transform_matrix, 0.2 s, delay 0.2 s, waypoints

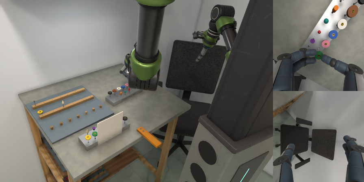R 430 -311 260, 73 -19 -65, 61 -23 76, 126, tips 0 -75 146, 12 74 147, -12 74 147. L 508 29 68, 0 0 -100, 64 77 0, 10, tips 0 14 128, 12 -13 131, -12 -12 131. Base. Camera -324 471 629, 72 -42 -55, -45 -89 9
right matrix: 0.298 0.611 0.733 0.430 0.953 -0.231 -0.195 -0.311 0.051 0.757 -0.651 0.260; gripper: 0.126; thumb: 0.000 -0.075 0.146; index: 0.012 0.074 0.147; middle: -0.012 0.074 0.147
left matrix: -0.768 0.640 -0.004 0.508 0.640 0.768 0.000 0.029 0.003 -0.002 -1.000 0.068; gripper: 0.010; thumb: 0.000 0.014 0.128; index: 0.012 -0.013 0.131; middle: -0.012 -0.012 0.131
base: 0.000 0.000 0.000

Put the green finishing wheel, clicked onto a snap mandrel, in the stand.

right matrix: 0.293 0.609 0.737 0.430 0.955 -0.225 -0.194 -0.311 0.048 0.760 -0.648 0.260
left matrix: -0.768 0.640 0.006 0.508 0.640 0.768 -0.002 0.029 -0.006 0.003 -1.000 0.062; gripper: 0.000; thumb: 0.000 0.000 0.118; index: 0.012 -0.001 0.124; middle: -0.012 -0.001 0.125
